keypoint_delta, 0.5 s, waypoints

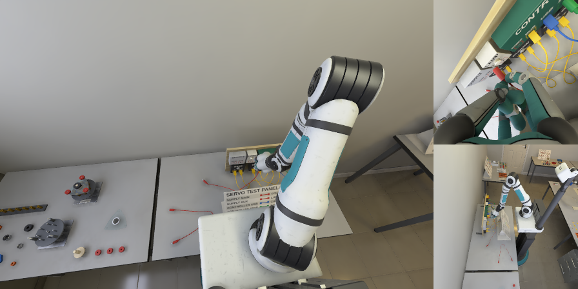R 228 817 482, -16 85 49, -9 49 -87, 16, tips 0 32 87, 11 -3 145, -8 -8 125, -5 -1 140, 18 4 102. Base. Camera 1875, 0 80 60, 100 0 0

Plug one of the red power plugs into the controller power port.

R531575508534494513523506497t500496513i482506487m495490484r517492486l501503491 B500500500
